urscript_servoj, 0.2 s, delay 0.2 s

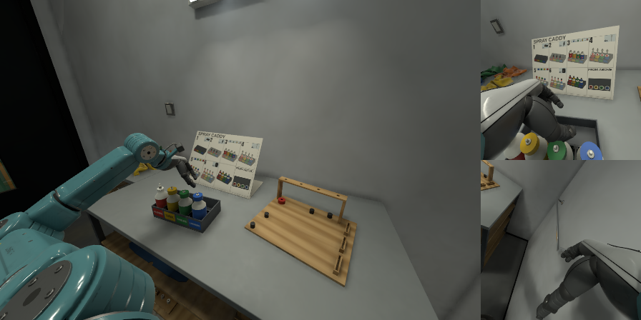R joints 25 89 55 121 105 -115 33, 333 -413 311, 0 0 -100, 100 0 0, 96, tips 15 -12 123, 21 106 124, 4 106 125. L joints 128 126 -85 116 73 -75 62, 346 626 160, 45 -22 -87, -42 -91 1, 28, tips 15 -17 124, 15 -77 126, 6 -43 74. Torso joints 178. Base. Head 55 21. Camera 180 76 449, 53 77 -35, 82 -57 0
servoj([0.4319, 1.5491, 0.9631, 2.1149, 1.8241, -2.0009, 0.5828]) # right
rq_move(0) # right
set_thumb([0.015, -0.012, 0.123]) # right
set_index([0.021, 0.106, 0.124]) # right
set_middle([0.004, 0.106, 0.125]) # right
servoj([2.2424, 2.2020, -1.4832, 2.0178, 1.2766, -1.3004, 1.0785]) # left
rq_move(180) # left
set_thumb([0.015, -0.017, 0.124]) # left
set_index([0.015, -0.077, 0.126]) # left
set_middle([0.006, -0.043, 0.074]) # left
set_torso([0.178])
set_base([0.000, 0.000, 0.0000])
set_head([0.9653, 0.3621])

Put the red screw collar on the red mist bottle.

servoj([0.3741, 1.5478, 1.0200, 2.1164, 1.8235, -1.9999, 0.5820]) # right
servoj([2.1625, 1.8802, -1.6495, 2.0938, 0.9620, -1.4266, 1.7144]) # left
rq_move(179) # left
set_base([0.000, 0.000, -0.0003])
set_head([0.9627, 0.3625])
